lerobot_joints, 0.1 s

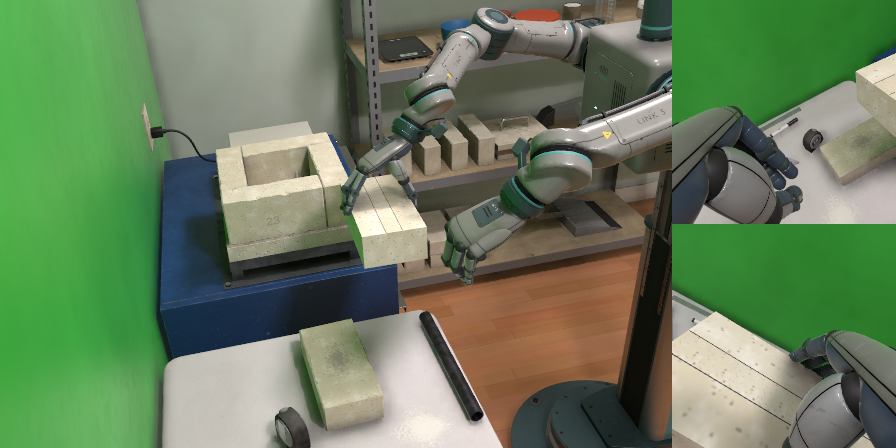R joints 108 -5 73 56 66 64 -125, 667 173 343, 5 24 -97, 100 1 6, 93, tips 15 -15 120, 22 110 116, 4 109 121, -12 112 116, -28 103 97. L joints 162 53 2 82 -19 -49 5, 592 434 380, 1 -26 -97, -100 -5 0, 5, tips 15 -38 122, 21 -58 122, 4 -57 123, -12 -58 120, -28 -60 108. Torso joints 843. Camera 881 1261 997, -10 -85 -52, -98 17 -8
{"right_j1.pos": 107.7, "right_j2.pos": -4.9, "right_j3.pos": 72.8, "right_j4.pos": 55.5, "right_j5.pos": 66.0, "right_j6.pos": 64.2, "right_j7.pos": -125.4, "right_grip.pos": 100, "right_thumb_x.pos": 14.8, "right_thumb_y.pos": -14.7, "right_thumb_z.pos": 120.4, "right_index_x.pos": 21.5, "right_index_y.pos": 109.9, "right_index_z.pos": 116.0, "right_middle_x.pos": 4.4, "right_middle_y.pos": 108.9, "right_middle_z.pos": 121.0, "right_ring_x.pos": -12.3, "right_ring_y.pos": 112.1, "right_ring_z.pos": 115.7, "right_little_x.pos": -28.3, "right_little_y.pos": 103.1, "right_little_z.pos": 97.4, "left_j1.pos": 162.0, "left_j2.pos": 52.9, "left_j3.pos": 1.8, "left_j4.pos": 82.2, "left_j5.pos": -18.8, "left_j6.pos": -49.4, "left_j7.pos": 5.2, "left_grip.pos": 6, "left_thumb_x.pos": 14.6, "left_thumb_y.pos": -37.7, "left_thumb_z.pos": 121.8, "left_index_x.pos": 20.7, "left_index_y.pos": -58.3, "left_index_z.pos": 121.9, "left_middle_x.pos": 3.9, "left_middle_y.pos": -57.4, "left_middle_z.pos": 122.9, "left_ring_x.pos": -12.5, "left_ring_y.pos": -57.9, "left_ring_z.pos": 119.7, "left_little_x.pos": -27.7, "left_little_y.pos": -60.0, "left_little_z.pos": 107.9, "t1.pos": 842.9}

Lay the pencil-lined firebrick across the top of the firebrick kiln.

{"right_j1.pos": 108.9, "right_j2.pos": 1.9, "right_j3.pos": 72.1, "right_j4.pos": 59.6, "right_j5.pos": 66.5, "right_j6.pos": 64.2, "right_j7.pos": -126.9, "right_grip.pos": 100, "right_thumb_x.pos": 13.6, "right_thumb_y.pos": 29.2, "right_thumb_z.pos": 121.4, "right_index_x.pos": 21.1, "right_index_y.pos": 83.1, "right_index_z.pos": 122.0, "right_middle_x.pos": 5.3, "right_middle_y.pos": 90.9, "right_middle_z.pos": 123.0, "right_ring_x.pos": -11.6, "right_ring_y.pos": 103.4, "right_ring_z.pos": 118.9, "right_little_x.pos": -28.3, "right_little_y.pos": 102.7, "right_little_z.pos": 97.6, "left_j1.pos": 162.4, "left_j2.pos": 52.9, "left_j3.pos": 1.5, "left_j4.pos": 82.4, "left_j5.pos": -18.9, "left_j6.pos": -49.4, "left_j7.pos": 5.3, "left_grip.pos": 6, "left_thumb_x.pos": 14.7, "left_thumb_y.pos": -37.5, "left_thumb_z.pos": 121.8, "left_index_x.pos": 20.7, "left_index_y.pos": -58.2, "left_index_z.pos": 121.9, "left_middle_x.pos": 3.9, "left_middle_y.pos": -57.6, "left_middle_z.pos": 123.0, "left_ring_x.pos": -12.5, "left_ring_y.pos": -57.8, "left_ring_z.pos": 119.7, "left_little_x.pos": -27.5, "left_little_y.pos": -60.4, "left_little_z.pos": 107.4, "t1.pos": 843.2}
